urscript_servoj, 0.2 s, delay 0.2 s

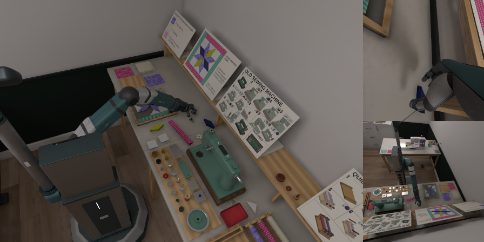R joints 78 52 79 3 -44, 201 -715 68, -35 -36 -86, 72 -70 0, 34, tips 15 13 125, 16 80 125, 6 44 74. Torso joints 558. Base. Camera -725 -145 1247, 59 -30 -75, -39 -92 7
servoj([1.3593, 0.9119, 1.3719, 0.0496, -0.7696])
rq_move(164)
set_thumb([0.015, 0.013, 0.125])
set_index([0.016, 0.080, 0.125])
set_middle([0.006, 0.044, 0.074])
set_torso([0.558])
set_base([0.000, 0.000, 0.0000])

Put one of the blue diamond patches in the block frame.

servoj([1.4240, 1.1128, 1.0129, 0.2009, -0.7733])
set_base([0.000, 0.000, -0.0003])
